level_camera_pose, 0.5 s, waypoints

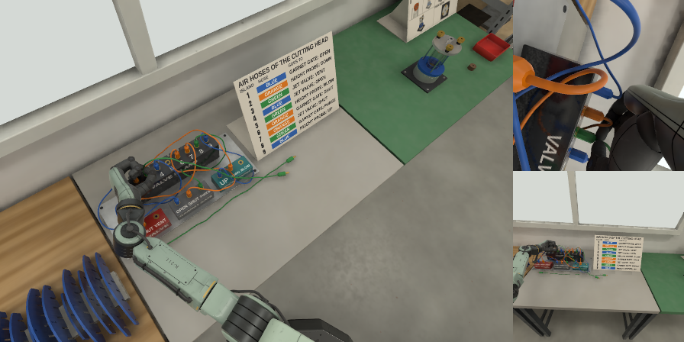R -269 821 443, 40 32 86, -90 -5 44, 0, tips 23 45 128, 25 65 130, 8 53 78, -13 50 69. Base. Camera 948, 7 88 47, 100 -7 0
R433705361540532586410495544000t500500500i500500500m500500500r500500500 B500500500

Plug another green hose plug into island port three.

R432702359540532586410495544009t500490501i499513500m500499508r500498510
